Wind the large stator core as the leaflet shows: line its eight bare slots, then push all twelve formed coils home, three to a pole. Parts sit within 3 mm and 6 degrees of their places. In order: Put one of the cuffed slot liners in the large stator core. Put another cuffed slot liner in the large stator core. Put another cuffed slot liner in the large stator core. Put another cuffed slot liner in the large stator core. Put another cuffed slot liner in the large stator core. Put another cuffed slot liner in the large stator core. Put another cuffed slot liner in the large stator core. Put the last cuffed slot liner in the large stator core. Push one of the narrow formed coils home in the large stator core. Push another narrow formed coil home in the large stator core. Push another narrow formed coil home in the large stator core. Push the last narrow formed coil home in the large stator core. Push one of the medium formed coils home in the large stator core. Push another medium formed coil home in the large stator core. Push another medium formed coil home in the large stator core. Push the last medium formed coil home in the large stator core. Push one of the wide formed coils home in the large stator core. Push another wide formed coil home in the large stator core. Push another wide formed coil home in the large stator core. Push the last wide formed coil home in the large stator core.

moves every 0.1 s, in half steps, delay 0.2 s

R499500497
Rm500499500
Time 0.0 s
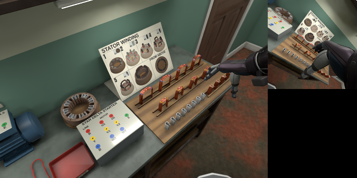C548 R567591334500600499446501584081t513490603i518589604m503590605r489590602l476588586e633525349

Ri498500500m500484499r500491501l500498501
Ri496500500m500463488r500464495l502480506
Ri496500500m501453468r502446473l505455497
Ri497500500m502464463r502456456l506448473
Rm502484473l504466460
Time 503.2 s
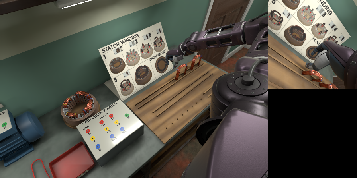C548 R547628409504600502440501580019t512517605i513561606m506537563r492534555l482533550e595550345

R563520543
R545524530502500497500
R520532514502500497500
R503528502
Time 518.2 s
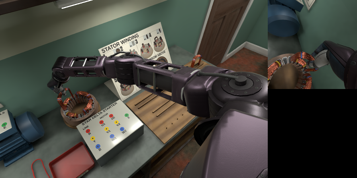C548 R409632368506600506405504530004t512525605i514545606m506537558r492534552l482534547e492577342

hold
hold
hold
R500498496
R500500496
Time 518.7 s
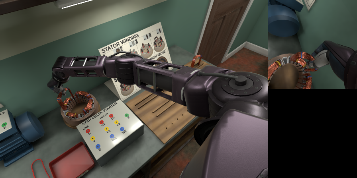C548 R409631368506600506405504530004t512525605i514545606m506537558r492534552l482534547e493577342

hold
hold
R501498498
R501500498
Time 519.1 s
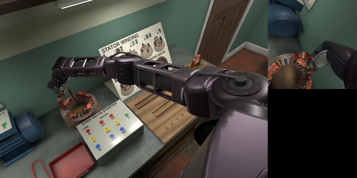C548 R409632368506600506405504530004t512525605i514545606m506537558r492534552l482534547e492577342

hold
R502500497
R502502497
R501504498
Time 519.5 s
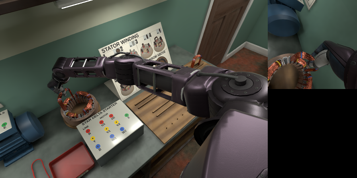C548 R409632368506600506405504530004t512525605i514545606m506537558r492534552l482534547e492577342

R501504498498500499500
R501504498
R501502498
R502500497
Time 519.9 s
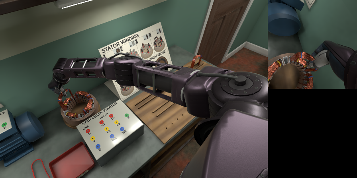C548 R409633368507600506405505530004t512525605i514545606m506537558r492534552l482534547e492578341

hold
hold
R501498498
hold
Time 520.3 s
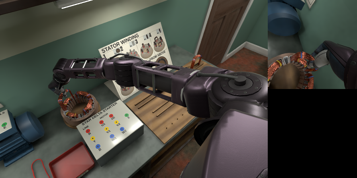C548 R409634368507600505405505530004t512525605i514545606m506537558r492534552l482534547e491578341

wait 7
R502498497
R502500497
hold
hold
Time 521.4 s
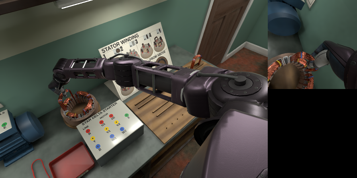C548 R409634368507600505405505530004t512525605i514545606m506537558r492534552l482534547e491578341

R501500498
R501502498
R502506497
R500508496
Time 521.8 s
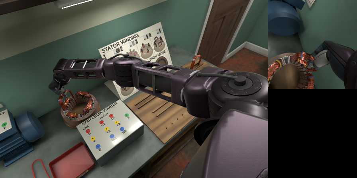C548 R409634369507600505405505530004t512525605i514545606m506537558r492534552l482534547e491578341

R499508497
R501508498
R501510498
R502510497
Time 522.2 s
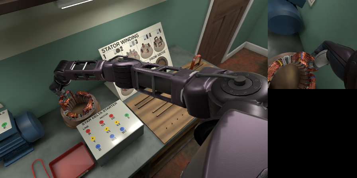C548 R409637369507600505405505530004t512525605i514545606m506537558r492534552l482534547e490579339

R500508496
R499506497
R501504498
hold
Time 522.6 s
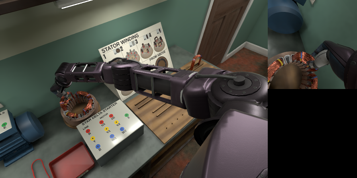C548 R409639369507600505405505530004t512525605i514545606m506537558r492534552l482534547e490580338

hold
hold
hold
hold
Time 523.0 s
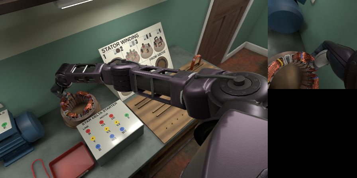C548 R409640369507600505405505530004t512525605i514545606m506537558r492534552l482534547e489580338

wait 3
Rt501505499i500499500
Rt499500500i500501500
Rt500498500i500502501
Rt500496500i499504500
Rt501491499i499515499m500500501r500500501l500500501
Rt501486498i499523498m500500503r500500502
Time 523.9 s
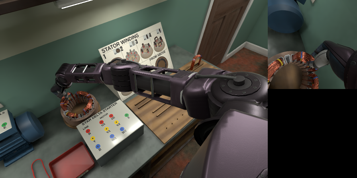C548 R409640369507600505405505530005t512523605i514545606m506537558r492534552l482534547e489580338

Ri500518498m500500502r500499502l500499502
Rt500498500i500506500m500500502r500500502l500499502
Rt500505500i500498500m500500502
Ri500496501r500500502l500500501
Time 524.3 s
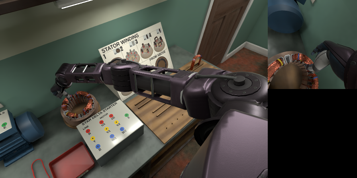C548 R409640369507600505405505530028t513511604i513565605m506537560r492534553l482534548e489580338

Rt500504500
hold
hold
hold
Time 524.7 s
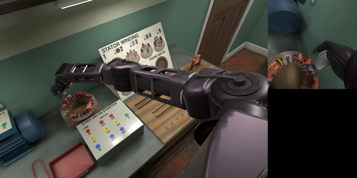C548 R409640369507600505405505530021t513516604i513563606m506537562r492534556l482533550e489580338

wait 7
R503494495
R506490494t500504500i500496500
R509490493i500494499r500500499
R508492491t500503500i500497500r499500500
Rt500504499i500494499
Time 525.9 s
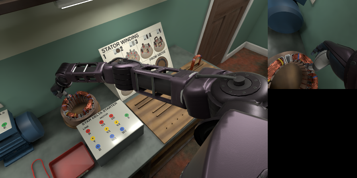C548 R409639368507600506405505530019t513517604i513561606m506537562r492534556l482533550e491580339

R503498495t499500500i500501500
hold
Rt500503501i500496501
Ri500496500
Rt500505500i500495500
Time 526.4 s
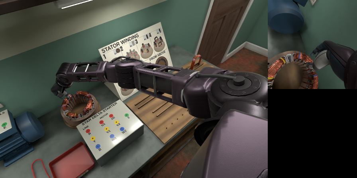C548 R410638368507600506405505530014t513520604i513557605m506537562r491534556l482533550e493580341

Rt500505500i501493500
Rt500505500i500495500
Rt500505500i500494500
Rt500505500
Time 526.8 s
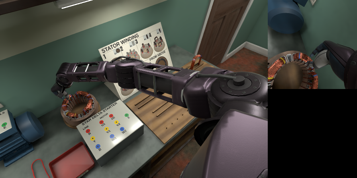C548 R410638368507600505405505530008t513525605i513553606m506537562r491534556l482533550e493580341

Rt500503499i501496499
Rt501508497i502491497m500500499r500500498l500500499
Rt500502500i500501500m500500501r501500500l501500500
Ri499503501
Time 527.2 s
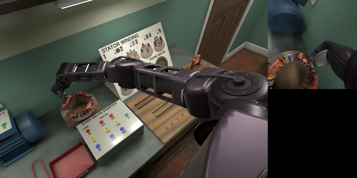C548 R410638368507600505405505530000t513530605i513547606m506537562r491534556l482533550e493580341

Rr500500501l500500501
hold
hold
hold
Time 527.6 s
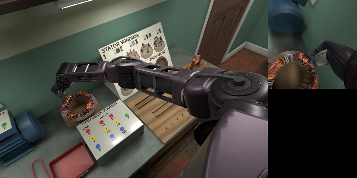C548 R410638368507600505405505530000t513532605i513547606m506537563r492534556l482533550e493580341

R501500498
R501504498
R501508498
R501508498
R502508497
R502512497i500499500
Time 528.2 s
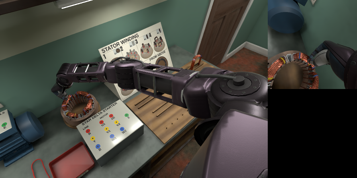C548 R410639368506600505405505530000t513532605i513547606m506537563r491534556l482533550e492581340

R502514497t500499500
R501498498500500500500i500498499
hold
R501502498
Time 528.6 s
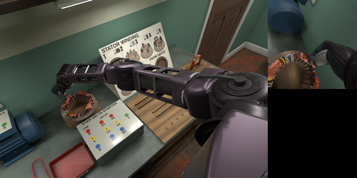C548 R410640368506600506405504530000t512532604i513548606m506537563r491534556l482533550e492581339

hold
Rt500501500i500499500
R502500497
R502498497
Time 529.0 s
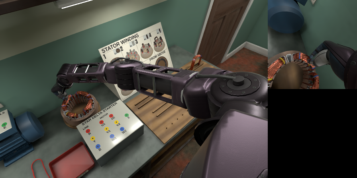C548 R410640368506600506405504530000t512531605i513547605m506537563r491534556l482533550e492581340

R504482498
R507460497t500497500i500501499
R524448498501502498500i500503500
R549450499503504499500t500496500i499505500
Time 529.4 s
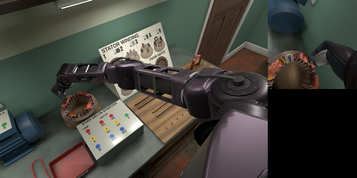C548 R410639368506600505405504530000t512532605i513548606m506537563r491534556l482533550e493581341

R573460502502508501500t500494500i499507500
R590470503503510502500i499505500
R595476501503512502500t500491500i499509500
R597478502502512501500t501496500i500504500
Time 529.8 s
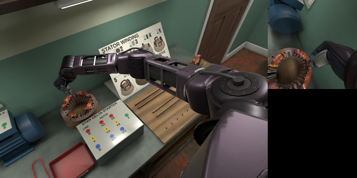C548 R419629368506600507406503533004t512528605i513551605m506537563r491534556l482533550e505578351

R594482507503510499500t500493500i500507500
R592488514504510498500t500496500e587478527
R594492519502510497500
R596494523502510497500
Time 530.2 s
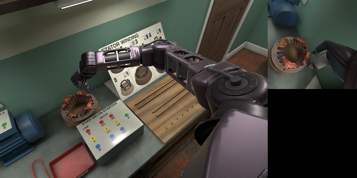C548 R439624370505599509409501540014t513521605i513558605m506537563r491534556l482533550e525577360

R595496524504510498500
R592498522504510498500
R590496521502508497500
R589492523502508497500
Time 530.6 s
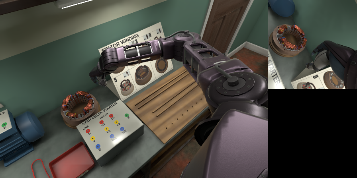C548 R459623375507599512412501547019t512517605i513562605m506537563r491534556l482533550e543572363

R589492523504510498500
R592494522504510498500
R592496522504510498500
R592496522502510497500
